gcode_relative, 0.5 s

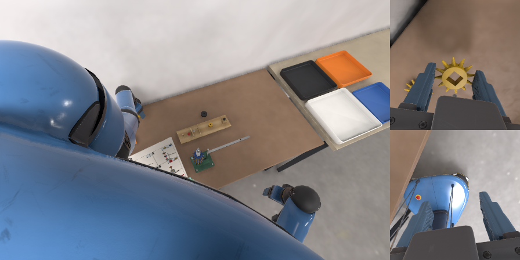R 315 -212 997, 13 1 -99, 5 -100 0, 70. L 396 625 843, 9 -1 -100, -5 -100 0, 56. Base. Camera 85 33 1747, 39 23 -89, 51 -86 0

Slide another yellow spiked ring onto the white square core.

T2 G91 G1 X7.6 Y-29.4 Z32.6 A0.3 B-0.4 C-0.5 S49.7
